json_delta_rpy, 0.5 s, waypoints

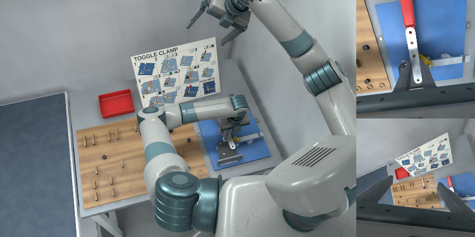R 683 221 557, 23 43 -87, -2 -89 -45, 128. L 537 73 84, 0 0 -100, 38 -93 0, 24. Camera -100 211 1292, 50 8 -86, 13 -99 -1

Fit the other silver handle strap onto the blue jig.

{"right": {"position": {"x": -0.1, "y": 0.0, "z": 0.1}}, "left": {"position": {"x": -0.2, "y": -0.4, "z": -13.5}, "rotation": {"roll": -0.1, "pitch": 0.1, "yaw": 0.0}, "grip": 0.00}}
